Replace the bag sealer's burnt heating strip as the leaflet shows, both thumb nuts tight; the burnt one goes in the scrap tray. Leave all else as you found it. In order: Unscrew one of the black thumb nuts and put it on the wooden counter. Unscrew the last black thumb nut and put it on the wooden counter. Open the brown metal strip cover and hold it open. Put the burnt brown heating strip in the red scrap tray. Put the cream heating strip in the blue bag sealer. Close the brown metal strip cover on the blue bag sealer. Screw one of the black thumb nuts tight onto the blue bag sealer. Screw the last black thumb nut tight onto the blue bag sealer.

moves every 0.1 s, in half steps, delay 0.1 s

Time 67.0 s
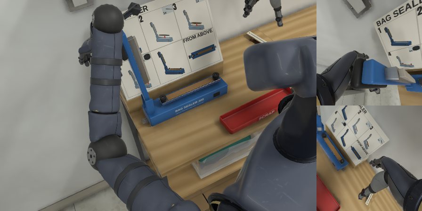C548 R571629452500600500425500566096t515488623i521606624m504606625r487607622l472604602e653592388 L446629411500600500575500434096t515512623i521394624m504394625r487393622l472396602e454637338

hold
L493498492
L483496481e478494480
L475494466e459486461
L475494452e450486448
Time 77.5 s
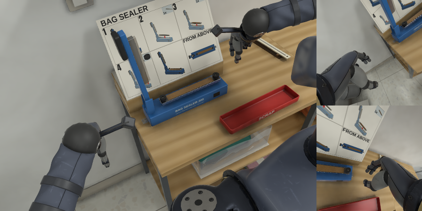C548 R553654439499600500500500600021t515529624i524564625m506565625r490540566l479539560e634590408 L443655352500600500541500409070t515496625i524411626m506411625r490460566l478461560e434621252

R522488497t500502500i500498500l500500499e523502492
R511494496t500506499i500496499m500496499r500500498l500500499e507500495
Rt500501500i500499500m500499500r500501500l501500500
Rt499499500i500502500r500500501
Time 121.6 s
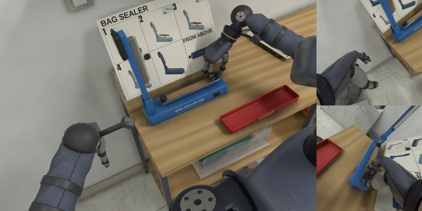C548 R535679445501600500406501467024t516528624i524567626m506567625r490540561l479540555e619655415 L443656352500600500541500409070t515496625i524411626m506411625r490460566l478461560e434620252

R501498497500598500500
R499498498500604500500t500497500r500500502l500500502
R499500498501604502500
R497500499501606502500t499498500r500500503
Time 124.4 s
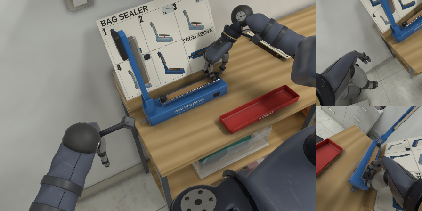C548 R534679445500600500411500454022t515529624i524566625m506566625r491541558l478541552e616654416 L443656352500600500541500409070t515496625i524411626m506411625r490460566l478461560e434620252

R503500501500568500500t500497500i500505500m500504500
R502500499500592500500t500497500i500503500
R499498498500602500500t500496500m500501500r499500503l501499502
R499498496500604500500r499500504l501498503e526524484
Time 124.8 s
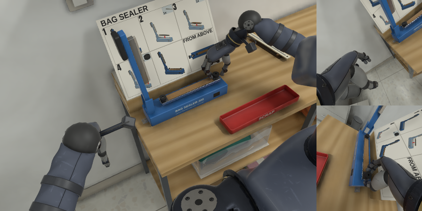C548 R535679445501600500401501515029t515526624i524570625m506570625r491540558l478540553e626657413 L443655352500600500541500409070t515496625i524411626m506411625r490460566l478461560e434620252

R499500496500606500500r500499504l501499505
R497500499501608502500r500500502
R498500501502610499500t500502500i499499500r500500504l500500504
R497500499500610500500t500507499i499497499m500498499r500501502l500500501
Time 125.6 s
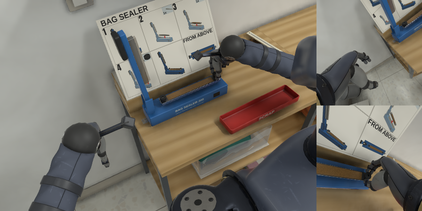C548 R534679444499600500495500600022t515529624i524566625m506566625r490540566l479539560e611663412 L443655352500600500541500409070t515496625i524411626m506411625r490460566l478461560e434620252

R502502499499438498500t500505499i499499499m500499499r500500499l500500499
R504502501499408498500t501510498i499496499m500497499r500500497l501500497
R503500501500394500500t501510498i499495499m500495499
R502500499498390501500t501509498i499494499r500500497
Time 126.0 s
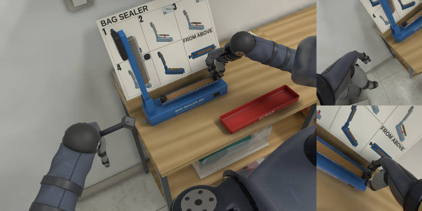C548 R535679444501600500439500579020t515531624i524565625m506565625r490540563l479539557e623662411 L443655352500600500541500409070t515496625i524411626m506411625r490460566l478461560e434620252

R502500499498390501500t500509498r500500497l500500497
R501500502499392503500
R501500502499392503500m500495498r500500497
R501500502498392501500r500500497l500501498
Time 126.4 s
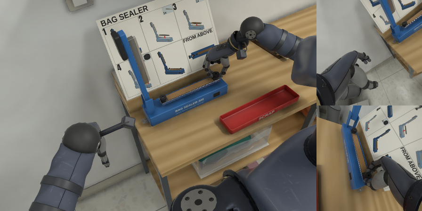C548 R535679444501600500401501510019t515531624i523565625m506565625r491540560l479539555e625658413 L443655352500600500541500409070t515496625i524411626m506411625r490460566l478461560e434620252

R501500502498400501500
R500500500501416502500
R500498500501442502500t501509497r499501498l500501498
R500498500500474500500
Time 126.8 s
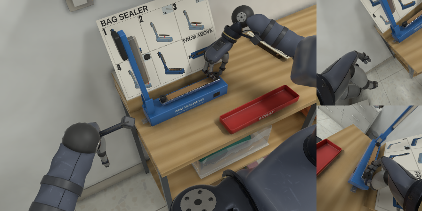C548 R535679445500600500413500450019t515531624i523565625m506565625r490540558l479540553e614654416 L443655352500600500541500409070t515496625i524411626m506411625r490460566l478461560e434620252

R502500499500494500500t501507498i500496499m500497499
Rt501506498i500497499r500502499l500501499
Rt501506499
R500496500t502507498i499496499
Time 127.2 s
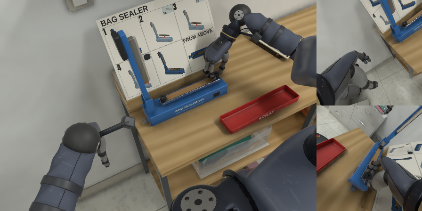C548 R535679445500600500415500448019t514531624i524565625m506565625r490542556l478542551e614654416 L443655352500600500541500409070t515496625i524411626m506411625r490460566l478461560e434620252

R500490500t502509498m500496499r500501500
R500484500t502506498i500497499m500497499
R500482500t501506499
R500484500
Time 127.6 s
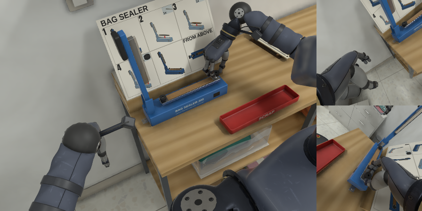C548 R535676445500600500415500448019t516531624i524565625m506565625r490543556l478542551e613652416 L443655352500600500541500409070t515496625i524411626m506411625r490460566l478461560e434620252

hold
hold
hold
R510500503500506500500
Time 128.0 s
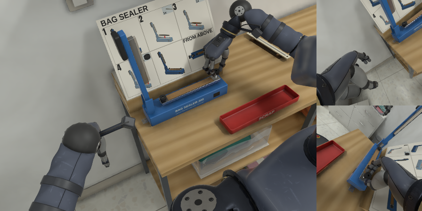C548 R535675445500600500415500448020t515531624i524565625m506565625r490543556l478542551e613652416 L443655352500600500541500409070t515496625i524411626m506411625r490460566l478461560e434620252

R521500505500514500500
R535500509500524500500
R544500512500532500500
R548500515500534500500
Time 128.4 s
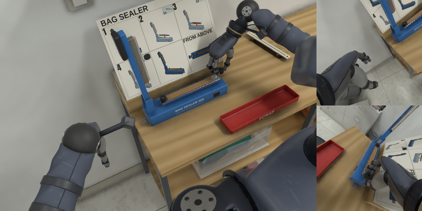C548 R540675446500600500408500460020t515531624i524565625m506565625r490543556l478542551e619653416 L443655352500600500541500409070t515496625i524411626m506411625r490460566l478461560e434620252

R548502515500534500500
R549502513500536500500
R549500513500536500500
R551500512500534500500
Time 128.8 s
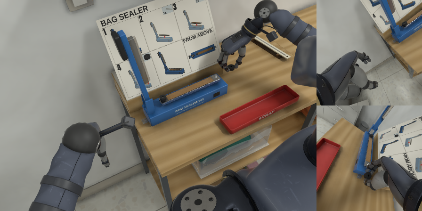C548 R552675450500600500401500489020t515531624i524565625m506565625r490543556l478542551e635655411 L443655352500600500541500409070t515496625i524411626m506411625r490460566l478461560e434620252

R551502512500534500500
R544510512500534500500t500507498i499496500m500496499e554494479
R537520510500534500500
R529540509500536500500
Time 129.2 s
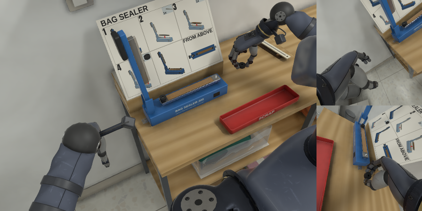C548 R562678452500600500401500515019t515531624i524565626m506565625r490543556l478542551e646654406 L443655352500600500541500409070t515496625i524411626m506411625r490460566l478461560e434620252

R519558506500536500500
R507570502500530500500
R502568499500526500500t500506499m500497499l500500501
R500552500500518500500r500500501
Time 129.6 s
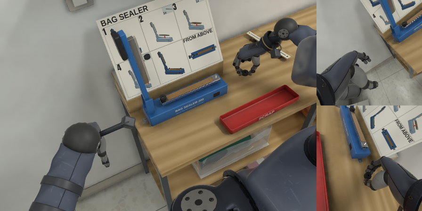C548 R564692453500600500408500539019t515530624i524565626m506564625r490543556l478542551e651659401 L443655352500600500541500409070t515496625i524411626m506411625r490460566l478461560e434620252

R500534500500510500500t500505499i499497499
R500524500m500498499l501499501
R500518500t500504499i500498499r500499501l501499501
Rr500499502l501499502
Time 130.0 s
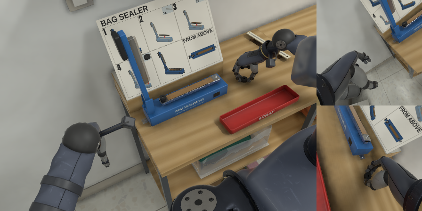C548 R564698453500600500410500543020t515530624i523565625m506565625r490542557l478541552e652661400 L443655352500600500541500409070t515496625i524411626m506411625r490460566l478461560e434620252

hold
Rt501506498
Rt501507498i499497499m500497499
R501500502t501505499i499498500m500498500
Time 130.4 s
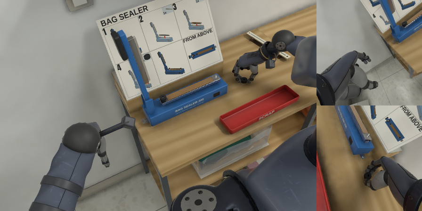C548 R564698453500600500410500543020t515530624i524565625m506565625r490542559l479541554e652661400 L443655352500600500541500409070t515496625i524411626m506411625r490460566l478461560e434620252

Rt500501500i500499500m500499500
Rt500499500i500501500m500501500
Rt500497500i500502499m500502499
Rt500496500i500504500m500504500
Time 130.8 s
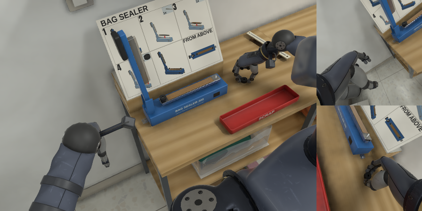C548 R564698453500600500409500543022t515529624i524566625m506566625r490542559l479541554e652661400 L443655352500600500541500409070t515496625i524411626m506411625r490460566l478461560e434620252

Rt500495500i500505500m500505500
Rt500494500i500505500m500505500r500500502l500500502
Ri500503500m500503500r500500503
Rr500500504
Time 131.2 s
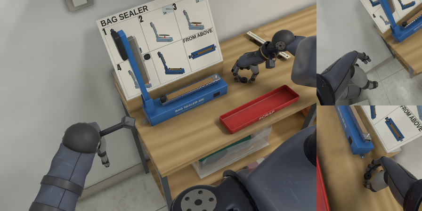C548 R564698453500600500409500543034t515523624i524571625m506571625r490541561l478540555e652661400 L443655352500600500541500409070t515496625i524411626m506411625r490460566l478461560e434620252

Rl500500502
R500496500
R502482499r500500502l500500502
R502460499
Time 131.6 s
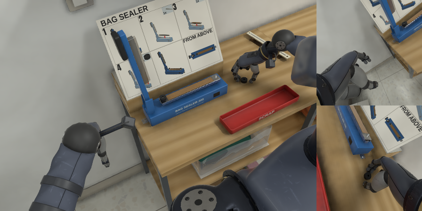C548 R564696453500600500409500542035t515522624i524572625m506571625r490541564l478540557e652661400 L443655352500600500541500409070t515496625i524411626m506411625r490460566l478461560e434620252

R500434500
R497412499r500499501l500499501
R494400500500502500500
R486402496500506500500
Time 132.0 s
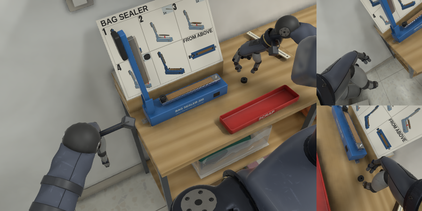C548 R564679453500600500410500543035t515522624i524572625m506571625r490541565l478540559e650655404 L443655352500600500541500409070t515496625i524411626m506411625r490460566l478461560e434620252

R462418483500516500500l501499501
R438440469500526500500m500501500
R421466462500532500500
R416486460499534498500
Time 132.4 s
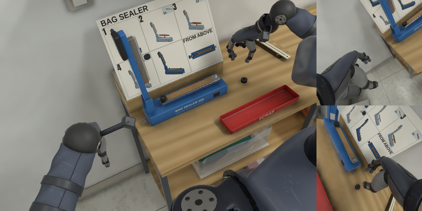C548 R552665447500600500419500558035t515522624i524572625m506572625r490540566l479539560e640652410 L443655352500600500541500409070t515496625i524411626m506411625r490460566l478461560e434620252

R416496460500536500500
R417502461500536500500i500501500
R417504461500536500500
R414502460500536500500t500499500e403496515
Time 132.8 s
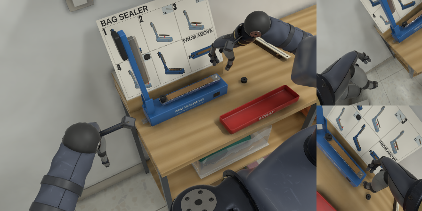C548 R534665439500600500437500578036t515522624i524572625m506572625r490540566l479539560e621653415 L443655352500600500541500409070t515496625i524411626m506411625r490460566l478461560e434621252

R416502460500536500500
R417502461500536500500m500501500
R417502461500536500500
R416502460500534500500e395478490
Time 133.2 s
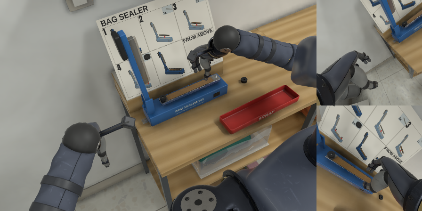C548 R515666431500600499461501592037t515521624i524573625m506573625r490540566l479539560e597652416 L443655352500600500541500409070t515496625i524411626m506411625r490460566l478461560e434621252

R415500458500534500500e404450491
R418500461502534499500i500501500e407432488
R422504466502532499500e412438480
R427510473501528502500e419448473
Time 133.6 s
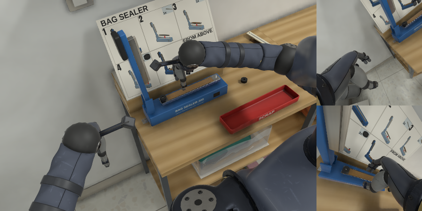C548 R497666422501600500485500599038t515521624i524573625m506573625r490540566l479539560e577640413 L443655352500600500541500409070t515496625i524411626m506411625r490460566l478461560e434621252

R435516485501518502500e438456475
R448520497500510500500e457460479
R463518504e471472485
R476514504e481486490
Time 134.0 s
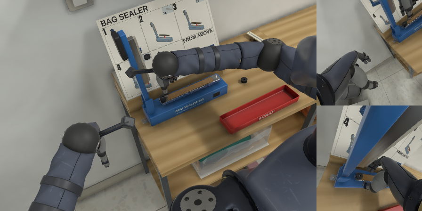C548 R486670421501600500495500600038t515521624i524574625m506573625r490540566l479539560e567633409 L443655352500600500541500409070t515496625i524411626m506411625r490460566l478461560e434620252

R488508502e492488496
R497502503e503488501
R499500503
hold
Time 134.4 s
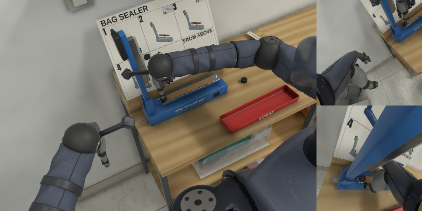C548 R483671422501600500495500600038t515521624i524574625m506573625r490540566l479539560e565629407 L443655352500600500541500409070t515496625i524411626m506411625r490460566l478461560e434621252

hold
hold
R501510497i500499500m500499500e505494502
R503522497t500502500i500497500m500498500e503488503
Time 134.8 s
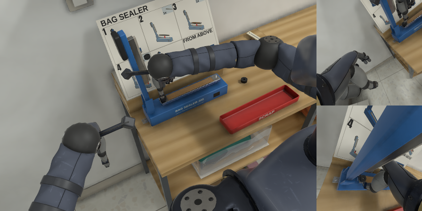C548 R483672421501600500495500600038t515521624i524573625m506573625r490540566l479539560e565629408 L443655352500600500541500409070t515496625i524411626m506411625r490460566l478461560e434620252

R502526499t500504500i500498500e503500501
R500528500t500503500i500497500m500498500e500510500
R499524498i500499500m500499500
R502520499t500506499i499496500m500497500r500500499l500501499
